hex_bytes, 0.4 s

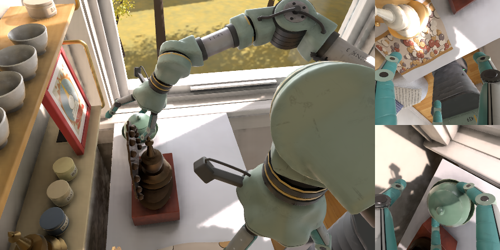R -149 547 516, -52 85 -6, 85 53 8, 103, tips 0 -74 147, 48 21 150, -48 22 149. L 105 372 134, 0 100 0, -14 0 99, 142, tips 0 82 147, 71 -41 147, -71 -41 147. Camera 623, 1 73 68, 100 -1 0

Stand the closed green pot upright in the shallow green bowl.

7FB78B6F58008008003748007CC7F18D184980173784A801800800800800800800000800800800800800800800800800
